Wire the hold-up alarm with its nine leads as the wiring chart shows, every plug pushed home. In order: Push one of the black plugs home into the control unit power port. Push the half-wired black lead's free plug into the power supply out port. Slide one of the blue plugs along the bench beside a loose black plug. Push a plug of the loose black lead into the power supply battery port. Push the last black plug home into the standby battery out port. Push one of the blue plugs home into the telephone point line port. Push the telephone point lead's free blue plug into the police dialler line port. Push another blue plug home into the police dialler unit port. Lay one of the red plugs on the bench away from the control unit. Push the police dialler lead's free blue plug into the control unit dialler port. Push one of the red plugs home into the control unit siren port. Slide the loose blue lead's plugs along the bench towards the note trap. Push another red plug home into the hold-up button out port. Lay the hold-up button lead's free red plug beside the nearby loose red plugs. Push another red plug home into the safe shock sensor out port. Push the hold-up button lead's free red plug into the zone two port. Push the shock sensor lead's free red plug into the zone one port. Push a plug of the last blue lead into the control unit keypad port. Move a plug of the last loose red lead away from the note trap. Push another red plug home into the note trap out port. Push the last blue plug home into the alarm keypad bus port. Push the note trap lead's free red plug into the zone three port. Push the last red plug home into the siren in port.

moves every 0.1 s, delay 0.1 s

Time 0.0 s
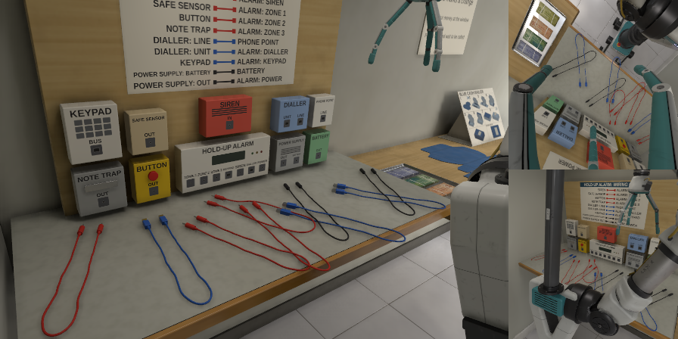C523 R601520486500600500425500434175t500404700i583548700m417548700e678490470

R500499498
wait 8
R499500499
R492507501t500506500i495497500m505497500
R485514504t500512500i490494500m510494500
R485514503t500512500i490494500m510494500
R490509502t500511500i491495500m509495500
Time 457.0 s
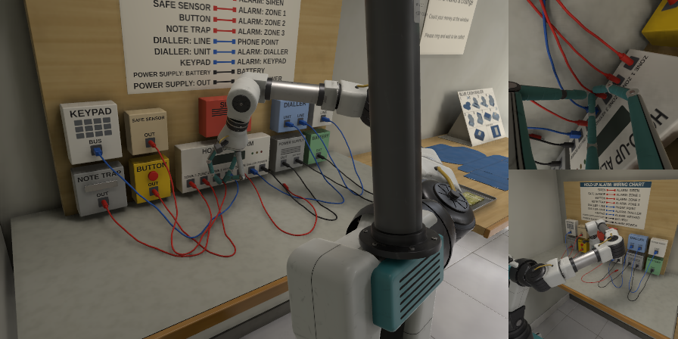C523 R481613497481594528448466578010t500481667i508498697m494498696e583545471

R490496512i485504496m506503500
R489496513i489506498m503506501
R491498512i491510499m503510502
R493499510i494513501
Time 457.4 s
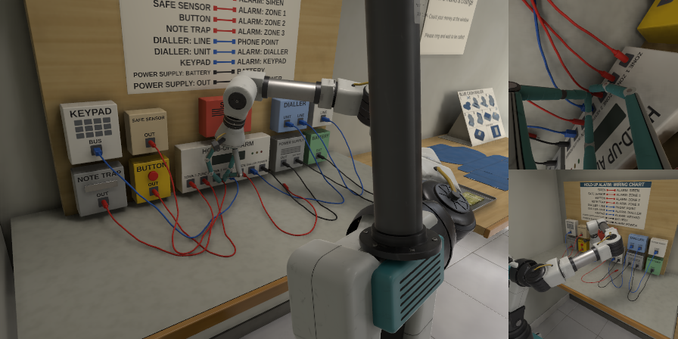C523 R478612499482594527447467578015t500481667i506491695m491491696e581545471

R496499509i497515502m504513502
R497498509i489510499m508509500
R496497508
R495496507
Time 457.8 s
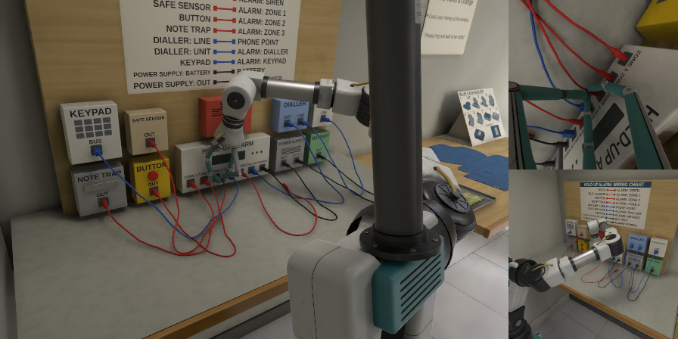C523 R478613500482594527447467578018t500481667i507488694m492489695e581545471

hold
R496497504
R501499498
R506500492
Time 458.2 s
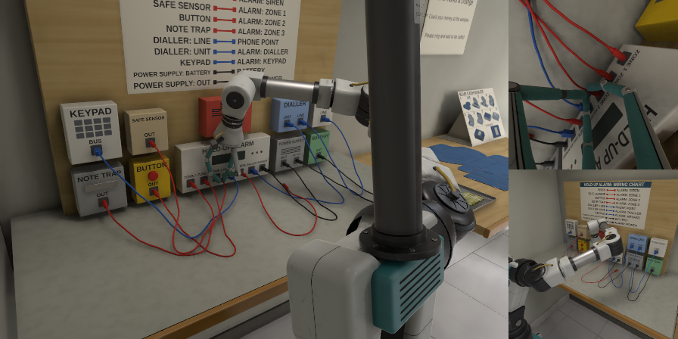C523 R478612500482594527447467578019t500481667i506488694m491488695e580545471

R509500488
R510499486
R508499488
R506499491i489500496m509499497
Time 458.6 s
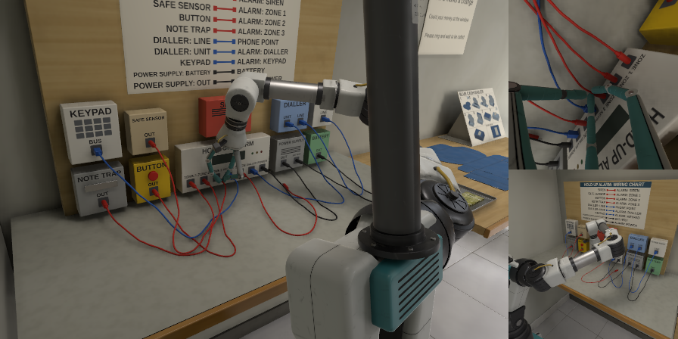C523 R480613497481594529448466578010t500481667i506502697m492502698e584545471

R504498494m509495496
Ri490497496m508497497
Ri491499497m507499498
Ri490500497m506502499
hold
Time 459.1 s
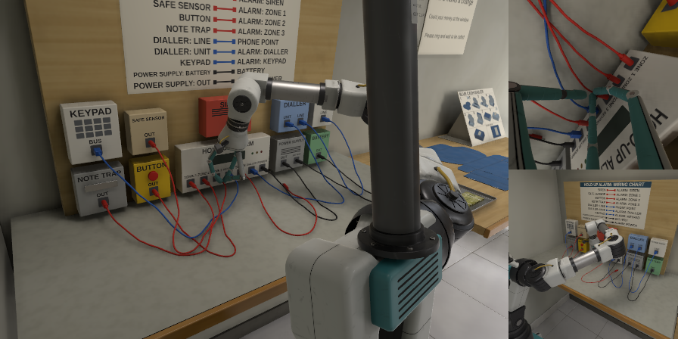C523 R481613495481594528448466578009t500481667i505504697m493502698e585545471

hold
Ri505502499m494502499
Ri506502499
Ri506502498m494502498
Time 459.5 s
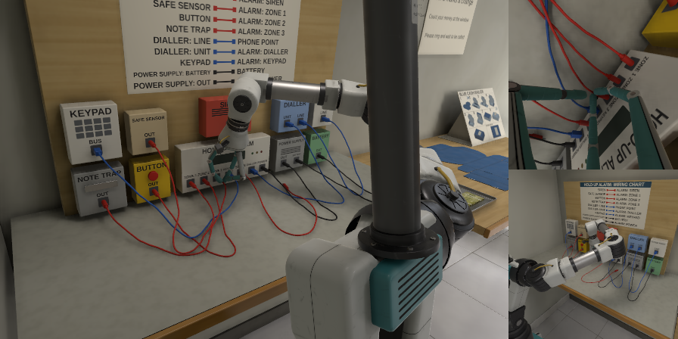C523 R482613495481594528448466578014t500481667i508506697m490505697e585545471

Ri508504501m494504501
Ri506503502m496503502
Ri504502503m498502503
hold
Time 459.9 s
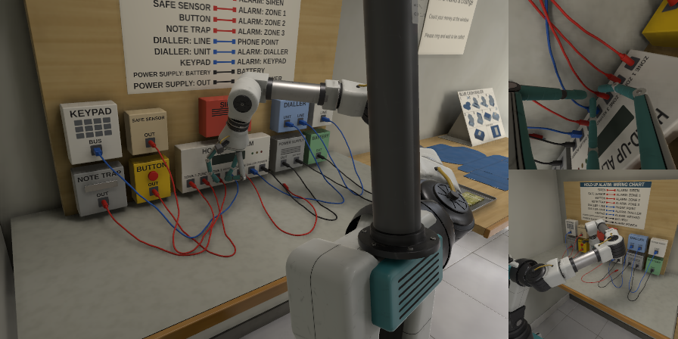C523 R481613495481594528448466578024t500481667i516510699m484508699e585545471

R500499498i499499501
hold
Rm500501500
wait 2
R506488497500501500500
R514478496500503500500
R532476500500505500500
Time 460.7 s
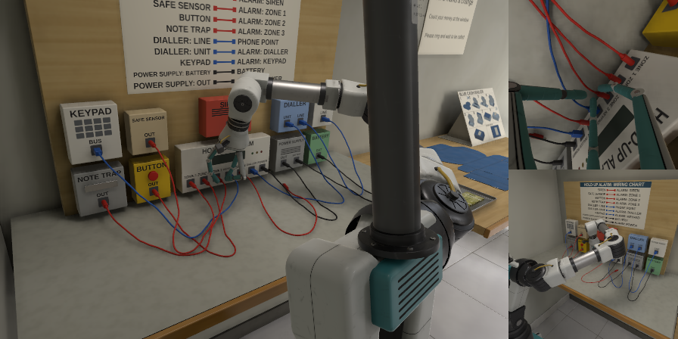C523 R483611495481594529449466579023t500481667i515509699m484509700e586544471

R548483506500508500500e542500494
R560492512500509500500e552507493
R565496515500510500500
R567498515500510499500
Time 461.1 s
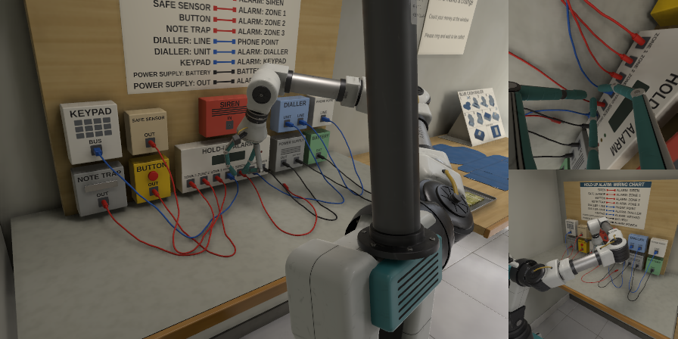C523 R500606498483594530456465583023t500481667i515509699m484509700e601545468

R567499515500511499500
R566500514500511499500
R562500513500511499500
R555500513500510499500
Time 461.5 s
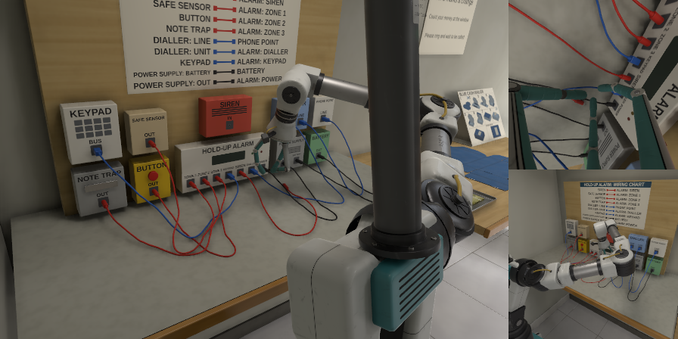C523 R522607502487594532466466588023t500481667i515509699m484509700e618552463

R545500514500510499500
R531500516500508499500
R518499516500506500500
R508498512
